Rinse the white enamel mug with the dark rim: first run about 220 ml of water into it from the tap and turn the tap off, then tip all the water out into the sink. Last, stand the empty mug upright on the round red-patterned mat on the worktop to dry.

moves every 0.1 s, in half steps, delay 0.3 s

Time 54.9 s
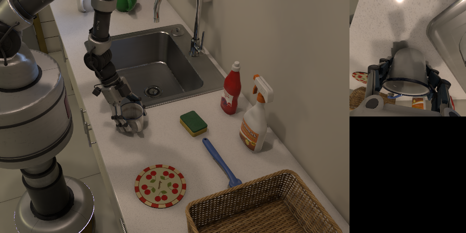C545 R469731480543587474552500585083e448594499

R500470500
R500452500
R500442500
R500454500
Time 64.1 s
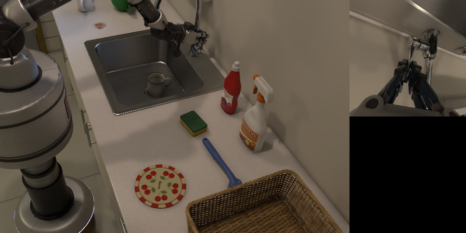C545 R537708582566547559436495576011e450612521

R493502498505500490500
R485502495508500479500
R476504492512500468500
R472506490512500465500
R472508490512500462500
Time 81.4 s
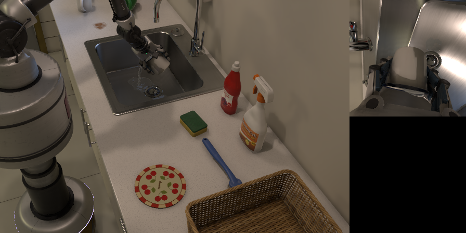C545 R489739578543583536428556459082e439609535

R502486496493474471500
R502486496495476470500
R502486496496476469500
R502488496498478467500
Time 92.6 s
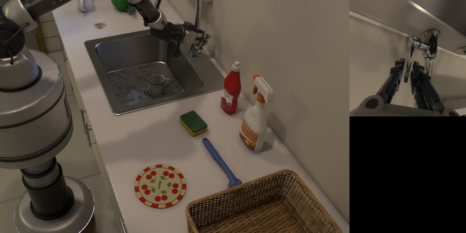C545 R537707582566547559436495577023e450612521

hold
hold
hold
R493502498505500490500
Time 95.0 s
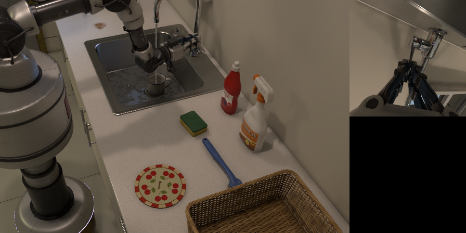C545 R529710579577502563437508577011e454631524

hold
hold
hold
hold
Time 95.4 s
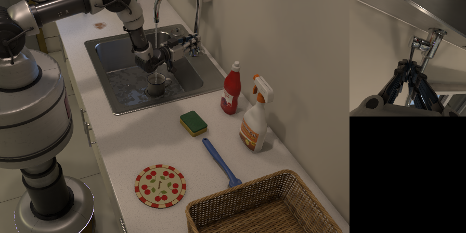C545 R529710579577502564437509577011e454631524

hold
hold
hold
hold
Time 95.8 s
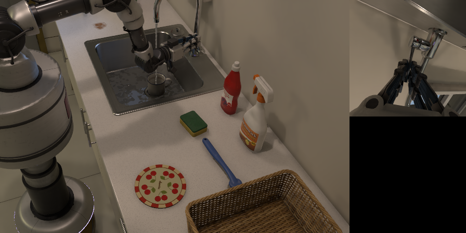C545 R529710579577502564437509577011e454631524

hold
hold
hold
hold
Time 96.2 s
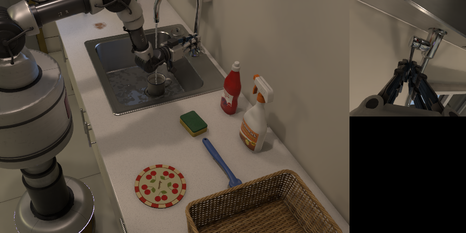C545 R529710579577502564437509577011e454631524

hold
hold
hold
hold
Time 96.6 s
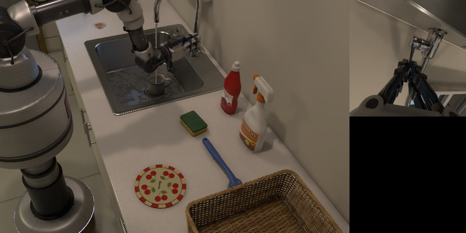C545 R529710579577502564437509577011e454632524

hold
hold
hold
hold
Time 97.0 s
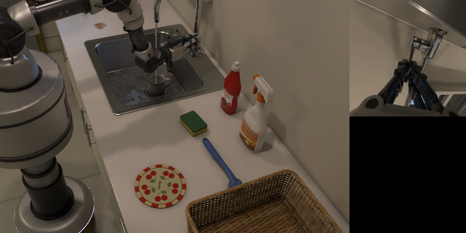C545 R529710579577502564437509577011e454632524

hold
hold
hold
hold
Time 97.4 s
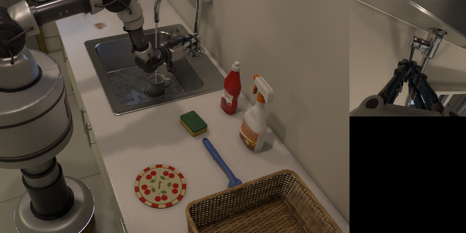C545 R529710579577502564437509577011e454632524

hold
hold
hold
hold
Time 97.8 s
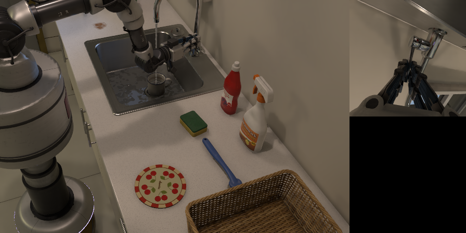C545 R529710579577502564437509577011e454632524

hold
R500500500496500504500
R503498500492500509500
R511496503489500521500
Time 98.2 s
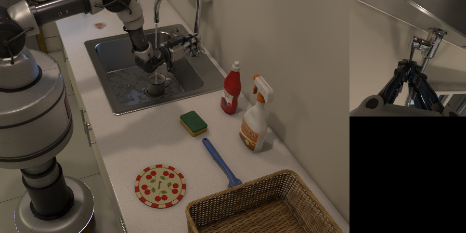C545 R529710579577502564437509577011e454632524

R517494507487500528500
R525492510488500532500
R528492510488502535500
R529494512488502538500
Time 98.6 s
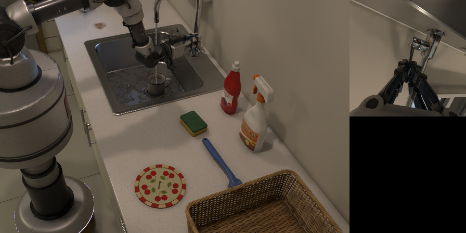C545 R529710579577510563436508576011e453627524

R530496513488500538500
R529500514489500536500
R528502513490500533500
R522504513491500526500
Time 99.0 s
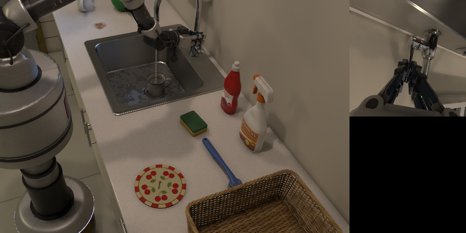C545 R534708581570538561435498576011e451615522

R519504510496502520500
R519504507501504513500
hold
hold
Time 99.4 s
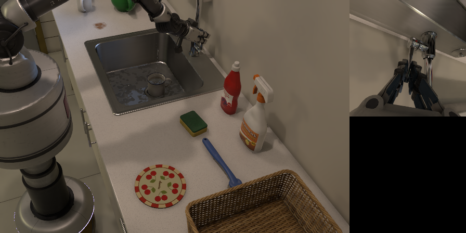C545 R538707582560557557435493576011e450611520

hold
R505504503513502491525
R499502499517502480500
R497502497514502480500
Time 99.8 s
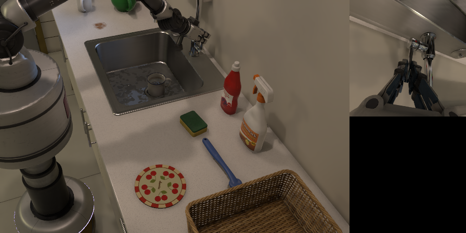C545 R538707583558561554436492577011e450611520

hold
hold
hold
hold
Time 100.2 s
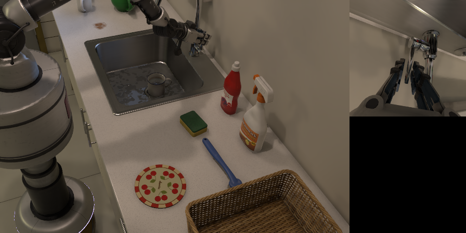C545 R538708582564550558436494577028e450612521

hold
R500500500
hold
hold
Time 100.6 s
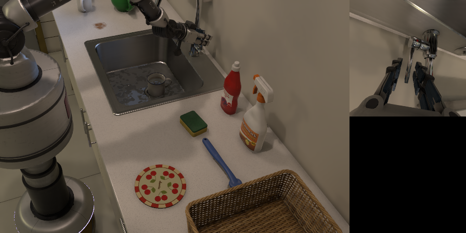C545 R538708582564550558436494577036e450612521

hold
R495496494
R488490489
R477484480
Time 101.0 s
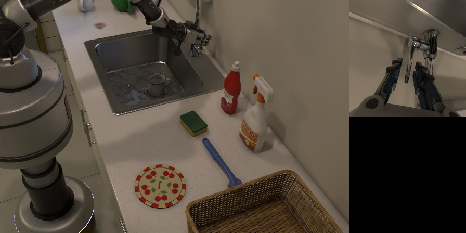C545 R538708582564550558436493577036e450612521

R465484473500500500540
R454494466497500503540
R444508464494502505540
R435534467490502507540
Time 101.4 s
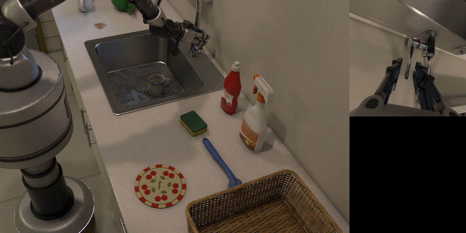C545 R535706580564550558436494577036e449609520

R431554471488502508540
R429574475485504511540
R432580478485504511540
R430584485485502511540
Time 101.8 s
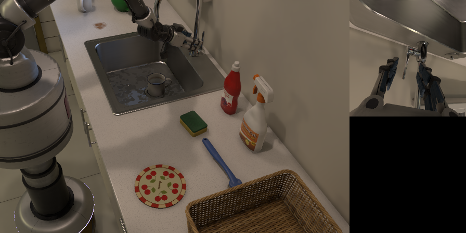C545 R522709572563555555437495578061e446602518

R430584493487502512537
R432582507487500512500
R434584519487496512500
R437582529488494513500
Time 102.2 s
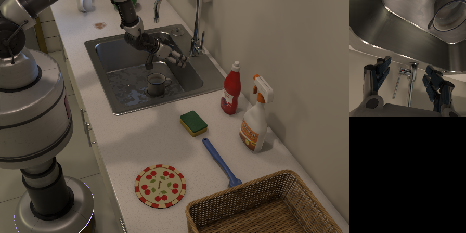C545 R508725568560564547439499579096e446605522

R440582535489492515500
R448568535491492511500
R456558529492494509500
R469540520495496507500
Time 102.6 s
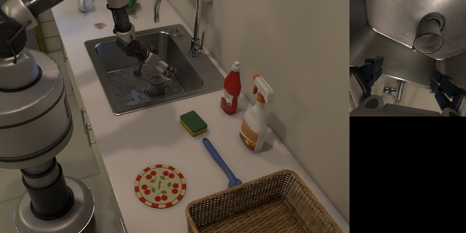C545 R496740571554572543438500578120e444614531

R482524513497498505500
R491510505
hold
hold
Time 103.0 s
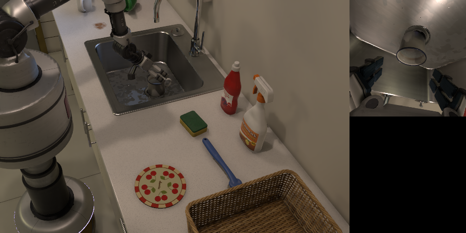C545 R487753578547578541434500575120e442622538

hold
R503506500
R504516502501500499500
R505530503
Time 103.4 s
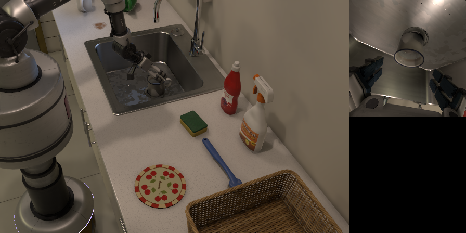C545 R486753578546579541434500575120e441623539

R505542506502500496500
R507554507503500495500
R507560507504500496486
R508558506504500496500
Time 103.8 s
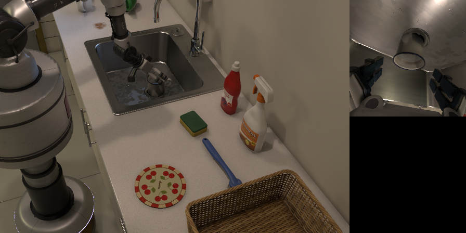C545 R487758579547578541434500575120e442626539

R508548506504500496500
R504536504
R503522503501500499500
hold
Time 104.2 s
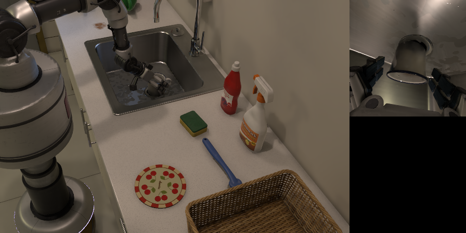C545 R489769580549575543434500575113e443639540

hold
R500500500
R500500500500500500460
R500500500500500500460
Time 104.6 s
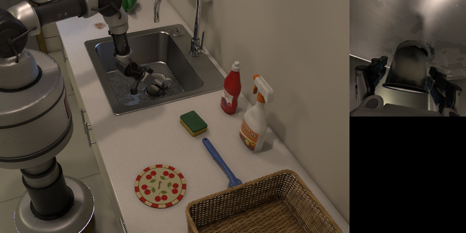C545 R489773581550575544434500575106e443645540

R500500500500500500460
hold
hold
hold
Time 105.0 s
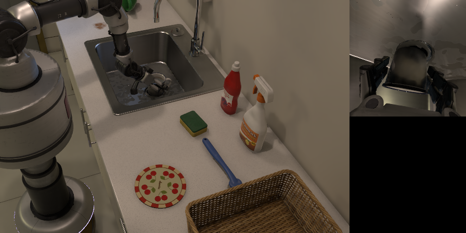C545 R489773581550575544434500575095e443645540

hold
hold
R500490500
R500472500
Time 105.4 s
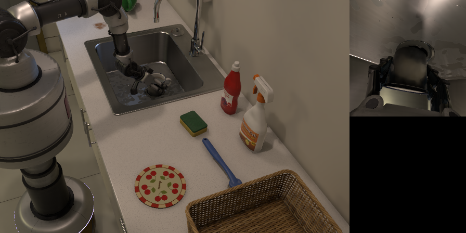C545 R489773581550575544434500575082e443645540

R501450501
R501440501
R500448500
R500472500
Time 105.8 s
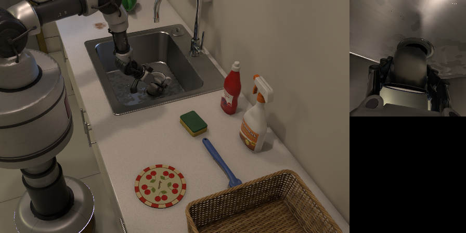C545 R489770581550575544434500575082e443643540

hold
hold
hold
R500494500497496497500
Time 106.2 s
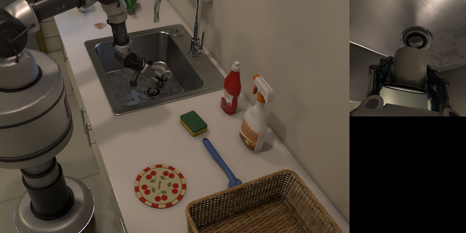C545 R489762581550575544434500575082e443634540

R501488499493492498500
R500480497486488499500
R500472497482482500500
R497468497477476499500
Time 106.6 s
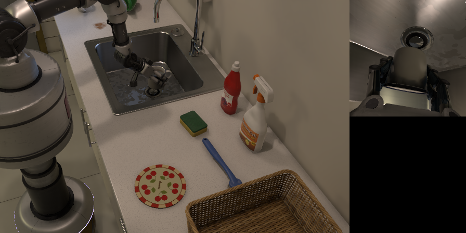C545 R489762581550575544433501574082e443634540

R500464497475472496500
R499464496475470493500
R499466496476470494500
R497468497478468493500
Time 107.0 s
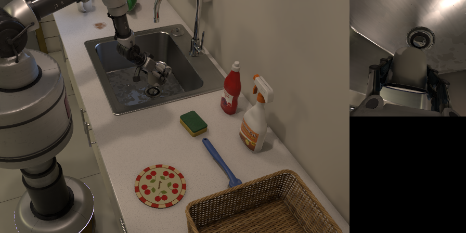C545 R489756580544580540423511563082e443627539

R500468497479468492500
R500470497481468490500
R500470497481466490500
R500472497481466490500
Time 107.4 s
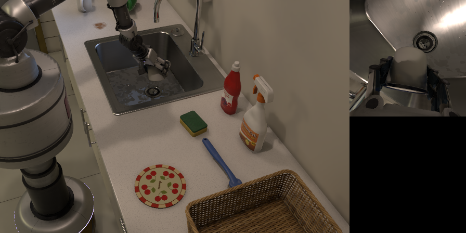C545 R489750579540584535412525541082e441619538

R500474497482466489500
R500480497484466488500
R497484497485466486500
R499486496487466485500
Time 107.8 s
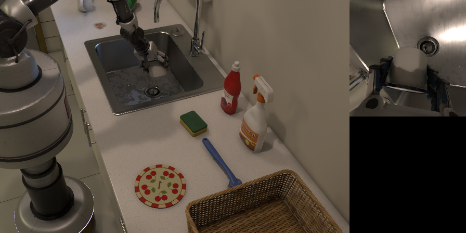C545 R489744579538586533407535515082e440614536

R500488497485466484500
R500490497487468482500
R499492499487468482500
R500490497488468481500
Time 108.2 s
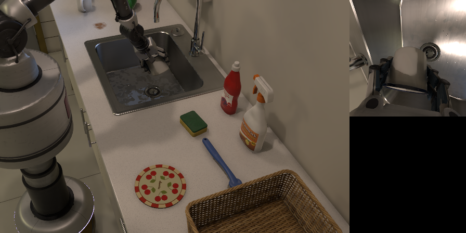C545 R489741578538586533411544488082e439611535

R501488499490468480500
R502488496490468477500
R502488496490470477500
R502488496491470475500
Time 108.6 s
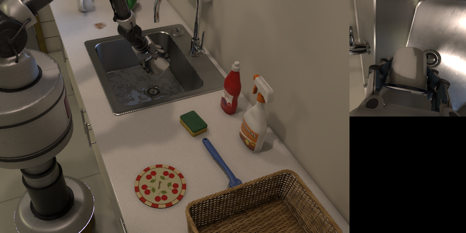C545 R489740578542584535423553464082e439610535

R500488497493472474500
R500488497493474471500
R502488496495476470500
R502486496496476469500
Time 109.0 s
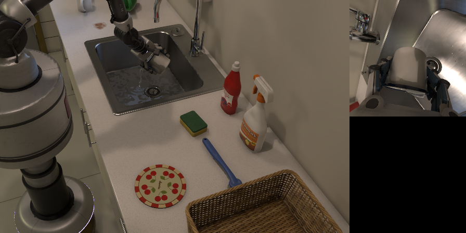C545 R490738577547579539441561447082e439609535

R502486496498478467500
R502486496499482466500
R500486494499484463500
R502484496499484463500
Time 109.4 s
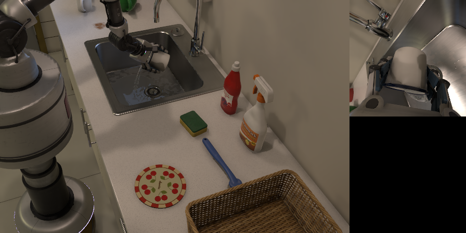C545 R490735577556568547469570435082e440610535

R502486496501486462500
R503484497504488462500
R500486494504490462500
R500484494504492462500
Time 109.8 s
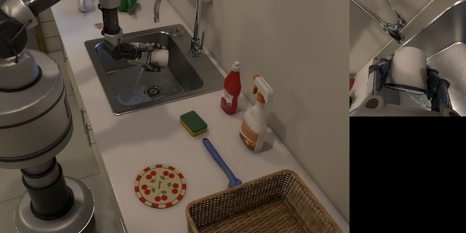C545 R490732576566553554496574433082e441615536

R500484494505494461500
R503484497505496463500
R503486497505496469500
R503490497504498478500
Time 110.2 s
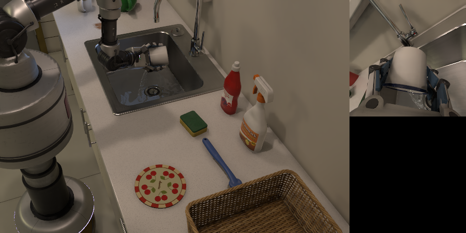C545 R490729575573535559518574435082e444624537

R500494497504500486500
R500496500502500493500
R500498500
hold
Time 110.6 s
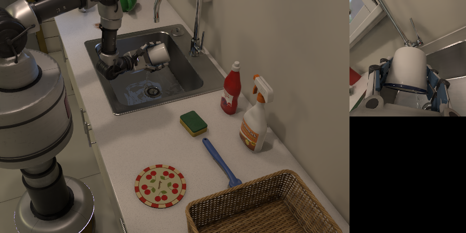C545 R491726574577516562536570438081e445633537

hold
hold
R499498499503500503500
R502496496504502507500
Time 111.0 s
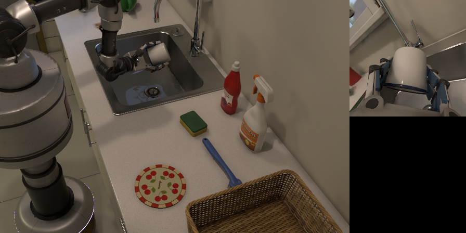C545 R491726574577514562537569438081e445635537

R503494492509504513500
R503490489513506521500
R505486485517510525500
R508486479518512529500
